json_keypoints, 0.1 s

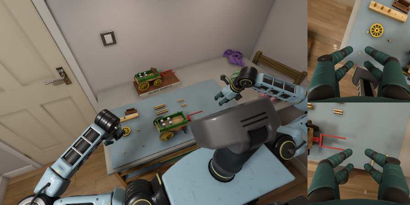R 401 -306 986, 34 6 -94, 17 -98 0, 24, tips 19 -20 131, 19 20 131, -19 20 131, -19 -20 131. L 402 298 985, 32 12 -94, 34 -94 0, 23, tips 19 20 131, 19 -20 131, -19 -20 131, -19 20 131. Base. Camera -38 188 1629, 66 -16 -74, -33 -94 -8
{"right": {"points": [360.4, -312.9, 1098.4, 397.1, -284.2, 985.6, 404.7, -327.6, 985.7], "thumb": [18.9, -20.3, 131.0], "index": [18.6, 20.0, 131.3], "middle": [-18.6, 19.6, 130.9], "ring": [-18.6, -19.7, 130.8]}, "left": {"points": [363.4, 284.4, 1098.2, 409.4, 277.8, 985.5, 394.8, 318.7, 985.4], "thumb": [18.6, 19.8, 131.1], "index": [18.6, -19.7, 131.2], "middle": [-18.6, -19.7, 131.3], "ring": [-18.6, 19.7, 131.2]}, "base": [0.0, 0.0, 0.000]}

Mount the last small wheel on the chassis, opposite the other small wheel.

{"right": {"points": [360.4, -312.9, 1098.5, 397.1, -284.1, 985.7, 404.8, -327.6, 985.7], "thumb": [18.9, -20.6, 131.0], "index": [18.6, 19.5, 131.3], "middle": [-18.6, 19.5, 130.9], "ring": [-18.6, -19.2, 130.8]}, "left": {"points": [364.9, 283.9, 1097.1, 411.4, 276.5, 984.6, 396.8, 317.7, 984.4], "thumb": [18.6, 20.3, 131.8], "index": [18.6, -19.8, 131.2], "middle": [-18.6, -20.0, 131.4], "ring": [-18.6, 20.0, 131.3]}, "base": [-0.1, 0.0, 0.000]}
